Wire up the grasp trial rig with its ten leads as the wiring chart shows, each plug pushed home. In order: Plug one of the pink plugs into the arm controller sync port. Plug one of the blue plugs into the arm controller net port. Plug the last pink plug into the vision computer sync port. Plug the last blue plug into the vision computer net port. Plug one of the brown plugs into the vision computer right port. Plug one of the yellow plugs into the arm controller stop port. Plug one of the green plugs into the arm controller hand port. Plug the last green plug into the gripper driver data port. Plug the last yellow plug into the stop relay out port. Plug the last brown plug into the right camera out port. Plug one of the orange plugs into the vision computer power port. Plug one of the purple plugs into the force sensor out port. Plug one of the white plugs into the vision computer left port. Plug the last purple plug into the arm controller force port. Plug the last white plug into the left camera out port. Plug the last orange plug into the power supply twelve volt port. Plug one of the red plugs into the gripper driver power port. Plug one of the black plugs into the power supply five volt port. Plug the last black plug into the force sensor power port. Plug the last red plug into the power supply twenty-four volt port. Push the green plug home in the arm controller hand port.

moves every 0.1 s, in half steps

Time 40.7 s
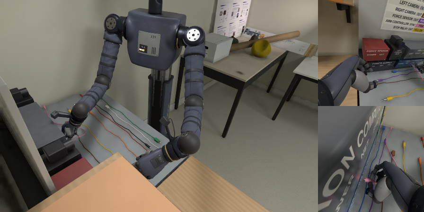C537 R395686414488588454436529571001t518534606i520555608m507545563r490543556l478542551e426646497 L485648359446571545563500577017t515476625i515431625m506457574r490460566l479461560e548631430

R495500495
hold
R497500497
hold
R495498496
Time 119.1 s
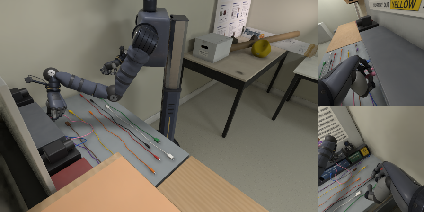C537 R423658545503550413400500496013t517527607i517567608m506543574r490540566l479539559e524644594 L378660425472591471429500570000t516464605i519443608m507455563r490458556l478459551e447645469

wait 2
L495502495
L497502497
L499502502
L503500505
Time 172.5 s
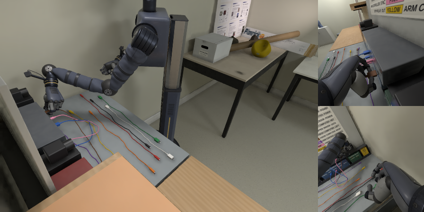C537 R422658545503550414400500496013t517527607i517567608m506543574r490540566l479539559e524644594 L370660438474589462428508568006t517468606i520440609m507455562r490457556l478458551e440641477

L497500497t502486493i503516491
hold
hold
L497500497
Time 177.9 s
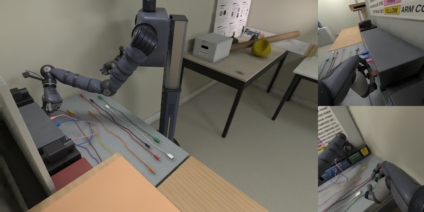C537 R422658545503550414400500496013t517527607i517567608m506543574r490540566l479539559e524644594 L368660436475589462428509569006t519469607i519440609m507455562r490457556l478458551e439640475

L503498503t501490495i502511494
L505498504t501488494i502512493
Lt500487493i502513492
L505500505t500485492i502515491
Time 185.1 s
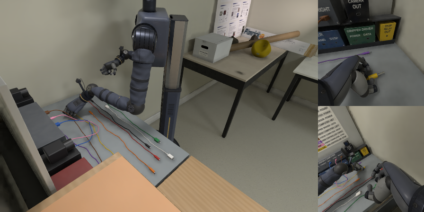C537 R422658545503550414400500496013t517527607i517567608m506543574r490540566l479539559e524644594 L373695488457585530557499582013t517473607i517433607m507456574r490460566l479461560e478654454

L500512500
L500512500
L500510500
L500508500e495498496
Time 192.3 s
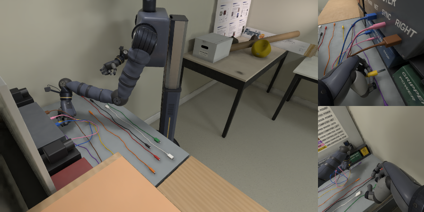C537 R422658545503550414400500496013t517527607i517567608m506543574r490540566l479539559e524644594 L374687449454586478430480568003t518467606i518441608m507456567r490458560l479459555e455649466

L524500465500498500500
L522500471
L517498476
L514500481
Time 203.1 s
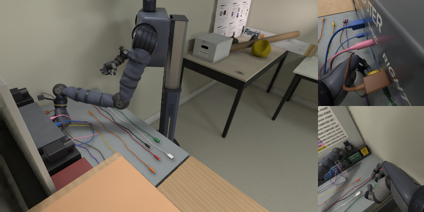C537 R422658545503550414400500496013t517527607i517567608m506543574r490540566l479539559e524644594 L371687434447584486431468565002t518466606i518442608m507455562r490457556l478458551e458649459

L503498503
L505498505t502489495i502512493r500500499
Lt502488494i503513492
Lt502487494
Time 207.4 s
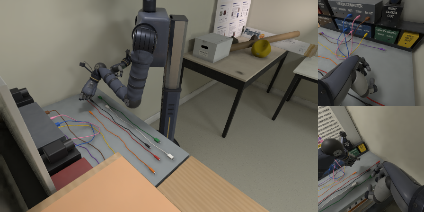C537 R432667555503550414400500496013t517527607i517567608m506543574r490540566l479539559e532634610 L388677504447583518509485598013t517472606i517433608m506456574r490460566l479461560e472654469

R507508506 L523506535494528500500t500501500
R507506506 L523506535494526500500e507500483
R509506506 L520506534494526500500
R509506506 L518506534496526501500
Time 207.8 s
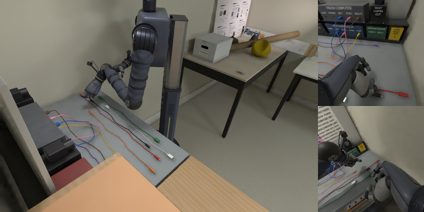C537 R434669556503550414400500496013t517527607i517567608m506543574r490540566l479539559e533633610 L393678512451584524528490595013t517473606i517433608m506456574r490460566l479461560e474655466

R506506508 L521504537496528501500
R506506508 L522504535493528502500
R509508506 L522506535493526502500i500499500
R509508506 L522506535494526500500
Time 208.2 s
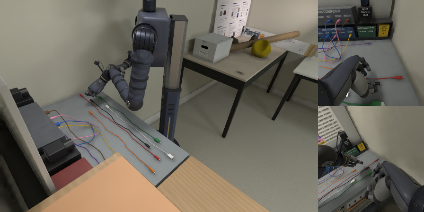C537 R435670558503550414400500496013t517527607i517567608m506543574r490540566l479539559e534632611 L398679520456585529547495588014t517473606i517433608m506456574r490460566l479461560e476655463

R508506508 L520506532494526500500
R506506508 L522508535496528501500e495498486
R506506508 L523510537496528501500
R509506506 L523520537494524500500
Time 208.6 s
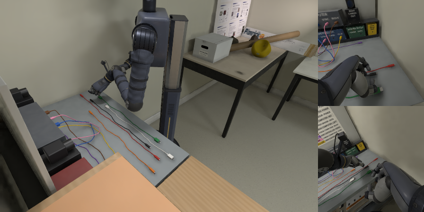C537 R437672560503550414400500496013t517527607i517567608m506543574r490540566l479539559e536631611 L403682528462586534564499577014t517473606i517433608m506456574r490460566l479461560e475654461

R509506506 L523532535494520500500
R507506506 L520538526498514499500
R505504504 L514540516
R503504503 L510534509e502500501
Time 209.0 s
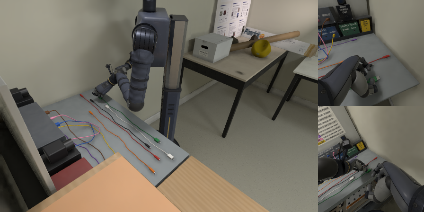C537 R438673561503550414400500496013t517527607i517567608m506543574r490540566l479539559e537630611 L407690533465587535570500571014t517473606i517433608m506456574r490460566l479461560e477655462

L507524506
L501514502
hold
R500500500
hold
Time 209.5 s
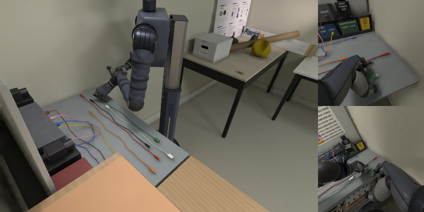C537 R438673561503550414400500496013t517527607i517567608m506543574r490540566l479539559e537629611 L407692534465587535570500571014t517473606i517433608m506456574r490460566l479461560e477655462

L501500498
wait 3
L501504498
L501508496
L501510496499500502500
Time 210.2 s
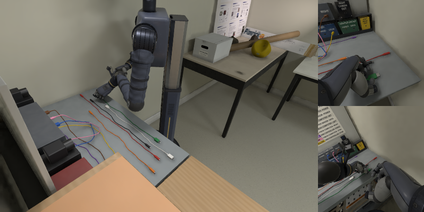C537 R438673561503550414400500496013t517527607i517567608m506543574r490540566l479539559e537629611 L407693533465587535570500571014t517473606i517433608m506456574r490460566l479461560e477655462

L501510498501498502500
L500512500
L500512500
L501510498
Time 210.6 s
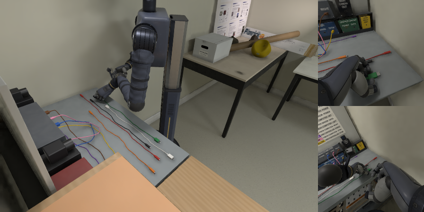C537 R438673561503550414400500496013t517527607i517567608m506543574r490540566l479539559e537629611 L407696533463586535570500572014t517473606i517433608m506456574r490460566l479461560e478655462

L501510498
R500500500 L500510500501500502500
L500508500
L500504500500500500500
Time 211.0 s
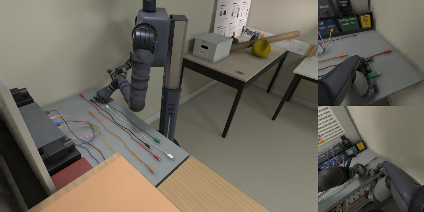C537 R438673561503550414400500496013t517527607i517567608m506543574r490540566l479539559e537629611 L407698533463585536570500572014t517473606i517433608m506456574r490460566l479461560e478655462

L500504500
hold
L500504500
hold
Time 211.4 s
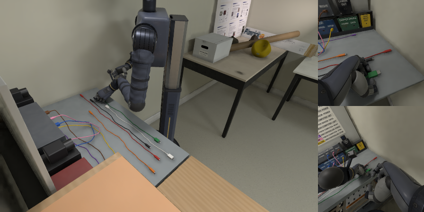C537 R438673561503550414400500496013t517527607i517567608m506543574r490540566l479539559e537629611 L407699533463586536570500572014t517473606i517433608m506456574r490460566l479461560e478655462

L500502500
L500502500
L501504498
L501504498
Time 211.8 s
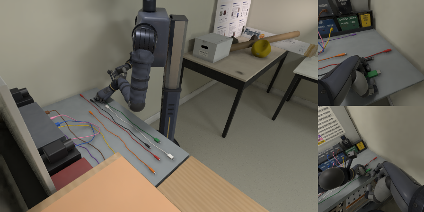C537 R438673561503550414400500496013t517527607i517567608m506543574r490540566l479539559e537629611 L407699533463586536570500572014t517473606i517433608m506456574r490460566l479461560e478655462

hold
L500500500
hold
hold
hold
Lt499500500
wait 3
L500502500t500495500i500505500
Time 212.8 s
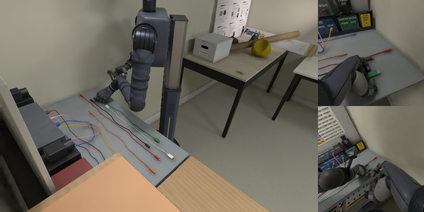C537 R438673561503550414400500496013t517527607i517567608m506543574r490540566l479539559e537629611 L407699533463586536570500572014t517473606i517433608m506456574r490460566l479461560e479655462

hold
Li500505500
Li501505500
Li501505500
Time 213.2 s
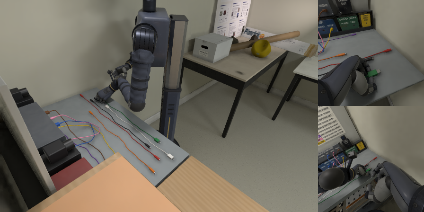C537 R438673561503550414400500496013t517527607i517567608m506543574r490540566l479539559e537629611 L407699533463586536570500572006t518468606i518438608m506456574r490460566l479461560e479655462

Li500501500
Li500503498l500500499
Lt501496498i501505497m500500498r500500497l500500498
Lt500494498i501507497m500500497l500500497
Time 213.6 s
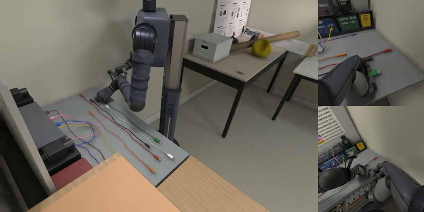C537 R438673561503550414400500496013t517527607i517567608m506543574r490540566l479539559e537629611 L407700533463586536570500572005t518468606i518440607m506456573r490460564l479461558e479655462

Lt500495498i501506498m500500497r500500497
Lt500498499i501504499m500500497r500500497l501500497
L500498500t500497498i501505498m500500497r500500497
L500492500t500496498m500500497r500500497l501499498
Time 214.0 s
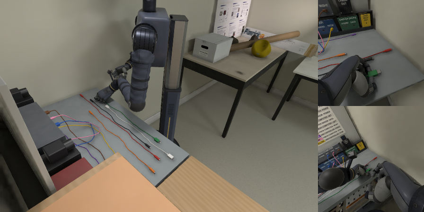C537 R438673561503550414400500496013t517527607i517567608m506543574r490540566l479539559e537629611 L408699533463586536570500572005t518468606i519440608m506456569r490460561l479461555e479655462

L498484499t500498499i500504498m500500497r500500497l500500498
L499476498500498500500t500499499m500500497r500499498l500499498
L498470491500496500500
L495466482500492500500l500499500
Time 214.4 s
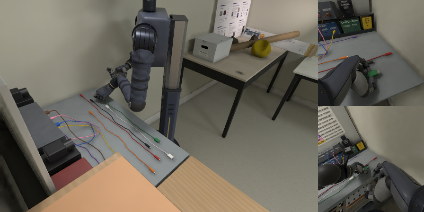C537 R438673561503550414400500496013t517527607i517567608m506543574r490540566l479539559e537629611 L407694532462586535568500573005t518468606i518440608m506456566r490459559l479460553e479655461

L491466473498488499500m500500501
L490468468498486499500
L488470468500484500500e495500496
L486472467500484500500
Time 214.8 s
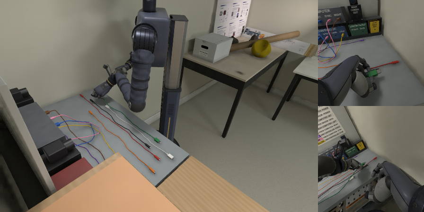C537 R438673561503550414400500496013t517527607i517567608m506543574r490540566l479539559e537630611 L405687524459586530559500580005t518468606i518440608m506456567r490459559l479459553e479655461

L487472465498484499500
L487472465499484498500
L487470465499484498500
L487470465498484499500
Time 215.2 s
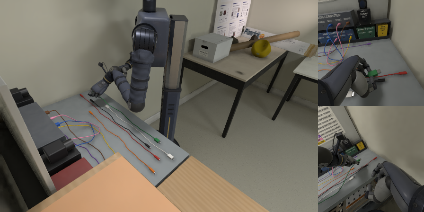C537 R438673561503550414400500496013t517527607i517567608m506543574r490540566l479539559e537630611 L402680516457587524549500587005t518468606i518440608m506456567r490459559l479459553e478655461

L487472465498484499500
L487474465500482500500e488498499
L485478465500482500500
L481482462498480499500
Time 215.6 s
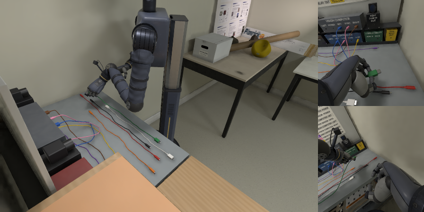C537 R438673561503550414400500496013t517527607i517567608m506543574r490540566l479539559e537630611 L398675508454587518538501593005t518468606i518440608m506456567r490459559l479459553e476654460

L481488462498480499500
L481492462498478499500
L480496459498476499500
L478500461499476498500
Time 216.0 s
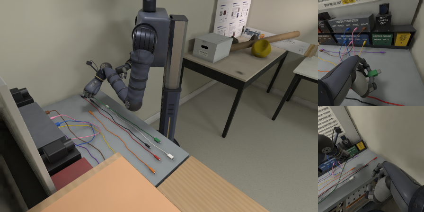C537 R438673561503550414400500496013t517527607i517567608m506543574r490540566l479539559e537630611 L394674499452587509521501598005t518468606i518440608m506456567r490459559l479459553e474654462

L478504461497476497500
L480502461498476499500e482496505
L480502459498476499500
L478500459498476499500
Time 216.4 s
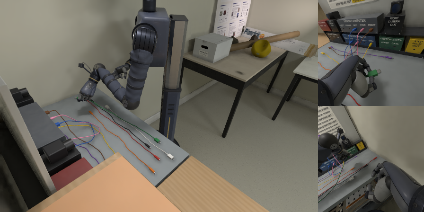C537 R438673561503550414400500496013t517527607i517567608m506543574r490540566l479539559e537629611 L389674490453588499503503600005t518468606i518440608m506456567r490459559l479459553e471654464

L478502461498476499500
L478502461499476498500
L478500461499474498500
L478500459498474499500
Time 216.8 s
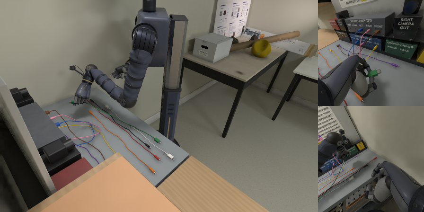C537 R438673561503550414400500496013t517527607i517567608m506543574r490540566l479539559e537629611 L385675481455589489484504599005t518468606i518440608m506456567r490459559l479459553e466653466

L479502457498476499500
L480504459498478499500
L480506461499478498500
L477506463499476498500
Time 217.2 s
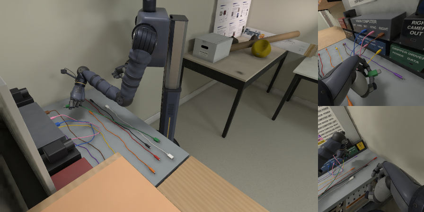C537 R438673561503550414400500496013t517527607i517567608m506543574r490540566l479539559e537629611 L380676471459589481467505594005t518468606i518440608m506456567r490459559l479459553e461651468

L475506464498478499500
L473508463498478499500
L475512462498478499500
L478512461498480499500
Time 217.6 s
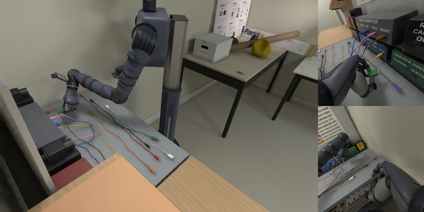C537 R438673561503550414400500496013t517527607i517567608m506543574r490540566l479539559e537629611 L375678463463589473452507587005t518468606i518440608m506456567r490459559l479459553e455649470

L478510461498480499500t499499499r500499501
L476508460498480499500
L478510461500480500500
L482510460501480498500
